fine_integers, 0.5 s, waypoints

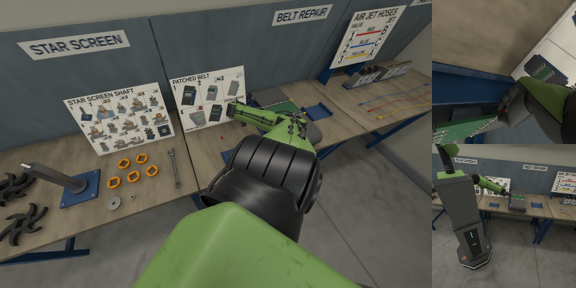R 245 -727 109, -57 -82 -4, 51 -32 -79, 4, tips 15 37 124, 24 54 125, 7 57 125, -10 43 56. Base. Head -56 56. Camera 90 -59 697, 31 -46 -83, -83 -56 0
24486,-72728,10943,13183,18088,-21603,363,1520,3715,12353,2362,5428,12469,693,5728,12451,-1006,4277,5554,0,0,0,-9782,9805

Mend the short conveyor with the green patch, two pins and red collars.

24325,-73064,10860,13279,18017,-21483,0,1441,5112,11855,2254,5014,12306,594,4732,11869,-1002,4195,5619,-1,0,1,-9779,9805
